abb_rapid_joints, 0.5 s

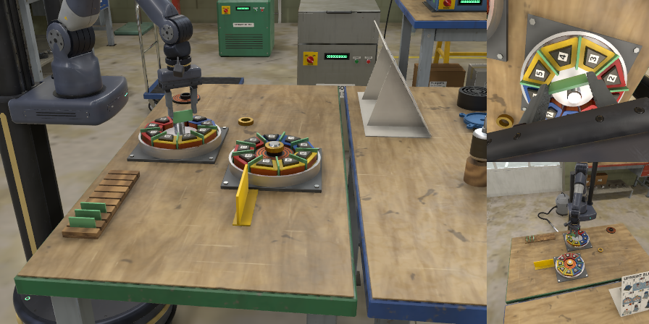R joints 24 36 99 -1 45 36, 434 -166 126, 0 -1 -100, -85 -52 1, 57. Torso joints 590. Base. Camera 813 -1547 641, -14 89 -43, 99 14 -3
MoveAbsJ [23.6,35.9,98.8,-0.9,44.9,35.7], vmax, fine, tool0;
g_MoveTo 57.0;
Set_torso [590.1];
Set_base [0.0,0.0,0.0];

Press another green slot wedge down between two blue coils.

MoveAbsJ [9.5,39.4,97.9,-0.2,42.5,40.8], vmax, fine, tool0;
g_MoveTo 49.0;
Set_base [-0.1,-0.1,0.0];
